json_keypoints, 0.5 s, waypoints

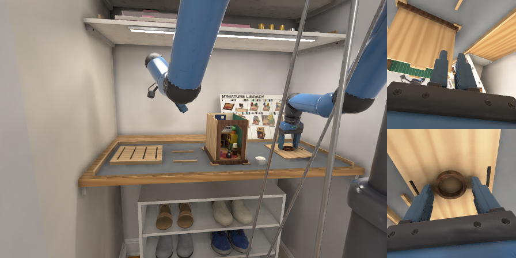R 587 -285 38, 14 -7 -99, 3 100 -7, 66. L 601 230 216, 14 -53 -84, 97 25 0, 17. Base. Camera -286 322 328, 96 -15 -22, -15 -99 2
{"right": {"points": [570.4, -276.9, 156.8, 585.5, -328.3, 41.1, 587.8, -242.6, 35.2]}, "left": {"points": [584.5, 293.3, 316.1, 619.1, 234.6, 215.7, 583.4, 225.2, 215.6]}, "base": [0.0, 0.0, 0.000]}

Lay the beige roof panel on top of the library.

{"right": {"points": [570.7, -277.5, 152.2, 585.9, -326.9, 36.5, 588.1, -245.2, 30.9]}, "left": {"points": [584.2, 293.2, 316.2, 619.3, 234.7, 215.7, 583.0, 225.1, 215.6]}, "base": [-0.1, 0.0, 0.000]}
